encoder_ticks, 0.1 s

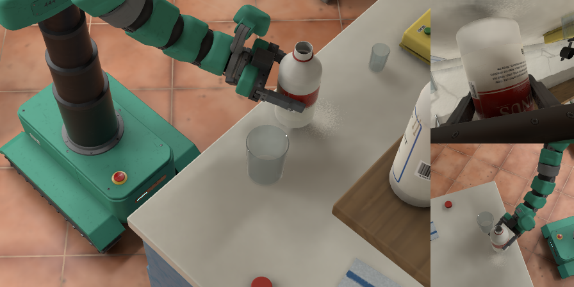R joints -6 16 29 30 -58 -16 -24, 707 86 122, 88 43 -23, -44 90 0, 79. Torso joints 400. Camera 1157 -602 1171, -39 38 -84, 72 70 -1
1976,2235,2383,2393,1393,1862,1778,79,400

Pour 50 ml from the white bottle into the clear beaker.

1986,2235,2380,2394,1375,1863,1791,69,400
